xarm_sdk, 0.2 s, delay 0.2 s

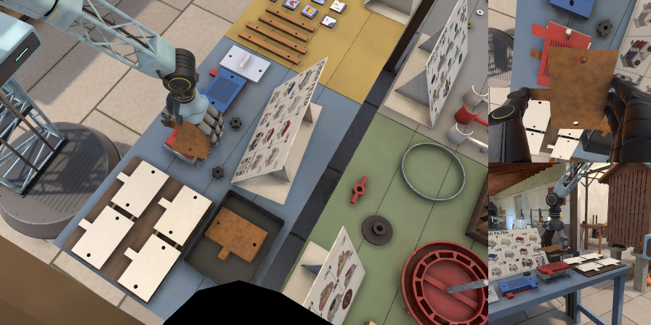R 723 207 168, 2 0 -100, 98 18 2, 142, tips 0 -84 177, 30 82 179, 0 82 179, -30 81 179. Base. Camera 1105 -264 1222, -16 38 -91, 89 45 3
arm.set_servo_cartesian([723.1, 207.0, 168.2, 178.9, 0.3, 100.5])
arm.set_gripper_position(793)
arm.move_thumb(0.0, -83.7, 177.4)
arm.move_index(30.3, 81.7, 179.0)
arm.move_middle(0.0, 81.6, 179.0)
arm.move_ring(-30.3, 81.5, 179.2)
base.move(0.0, 0.0, 0.0)

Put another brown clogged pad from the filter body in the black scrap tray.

arm.set_servo_cartesian([818.4, 125.6, 144.2, 178.8, 0.1, 128.7])
arm.set_gripper_position(709)
arm.move_thumb(0.0, -75.8, 179.5)
arm.move_index(30.3, 77.5, 180.0)
arm.move_middle(0.0, 77.4, 180.0)
arm.move_ring(-30.3, 77.4, 180.2)
